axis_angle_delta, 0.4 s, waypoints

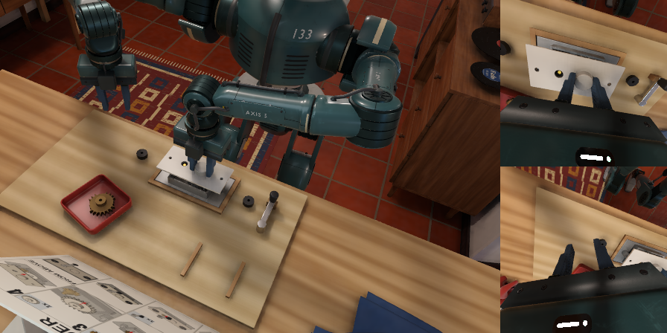R 369 -278 135, 0 0 -100, -53 85 0, 37. L 402 -38 77, 0 0 -100, -1 100 0, 30. Base. Camera 875 207 737, -62 -17 -77, -39 91 11

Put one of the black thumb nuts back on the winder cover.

right position: 0.0 0.0 0.0; rotation: -0.06 -0.21 -0.98 0.5
left position: 0.0 0.0 -0.6; rotation: -0.74 0.26 0.63 0.1; gripper: 0.0
base: 0.0 0.0 0.0
